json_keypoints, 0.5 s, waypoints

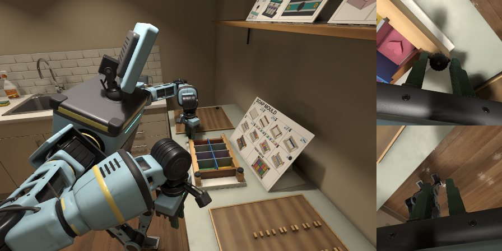R 420 -360 200, 0 0 -100, -24 -97 0, 22. L 370 223 90, 0 0 -100, -73 68 0, 36. Base. Camera 519 -677 674, -15 86 -49, 99 15 -4
{"right": {"points": [420.5, -360.0, 320.5, 425.2, -339.6, 200.5, 415.1, -380.1, 200.5]}, "left": {"points": [370.0, 222.7, 209.9, 349.3, 242.1, 90.0, 390.1, 204.3, 89.8]}, "base": [0.0, 0.0, 0.000]}

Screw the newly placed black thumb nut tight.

{"right": {"points": [420.6, -360.0, 320.4, 425.1, -339.5, 200.4, 415.0, -380.0, 200.4]}, "left": {"points": [370.3, 223.1, 209.8, 344.7, 211.6, 89.9, 395.2, 234.9, 89.7]}}
